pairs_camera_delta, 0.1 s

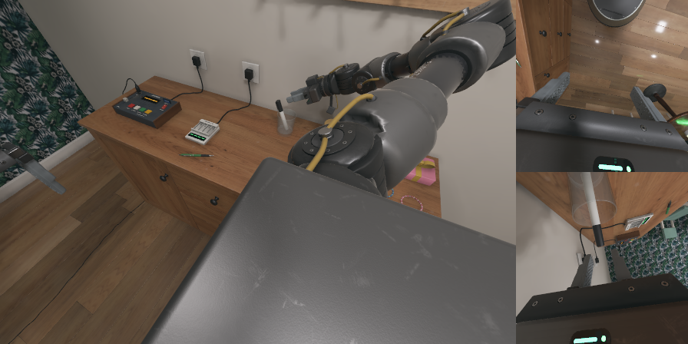R 130 -286 797, -76 3 65, -45 69 -57, 34. L -347 64 296, 0 63 78, -45 69 -56, 110. Camera 611, 0 -63 -78

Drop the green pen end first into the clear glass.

R: position x=-11 y=+4 z=-3 rotation rx=+0.0 ry=+0.1 rz=-1.4 grip=+6 | L: position x=+1 y=+0 z=-1 rotation rx=+0.1 ry=+0.0 rz=+0.0
